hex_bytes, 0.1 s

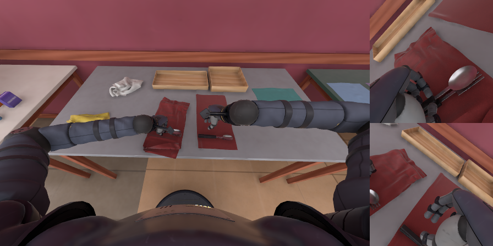R 108 453 320, -14 99 -2, -11 0 99, 23, tips 15 28 124, 24 66 126, 6 66 125, -10 40 66, -21 39 59. L -114 569 358, 0 100 0, -27 0 -96, 3, tips 18 -33 106, 18 -58 108, 7 -44 65, -10 -42 58, -22 -41 52. Base. Head 0 54. Camera 584, 0 81 58, 100 0 0

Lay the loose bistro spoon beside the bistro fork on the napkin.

800800800800800800C388008008008008008008008008008008008008008008007FF7FB80E800800800FFA800800800800800800800800800800800800800800800800800800800800
